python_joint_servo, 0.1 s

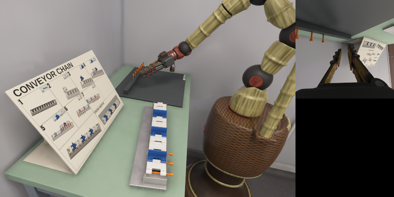R joints 16 -18 58 102 98 48 -138, 603 47 116, 69 57 -46, -65 76 -4, 22. Torso joints 111. Camera 310 915 485, 24 -83 -51, -95 -32 6
arm.servo_j([0.283, -0.320, 1.010, 1.773, 1.713, 0.838, -2.415])
arm.gripper.move(0.022)
torso.move(0.111)

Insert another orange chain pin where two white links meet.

arm.servo_j([0.303, -0.333, 1.095, 1.731, 1.932, 0.797, -2.493])
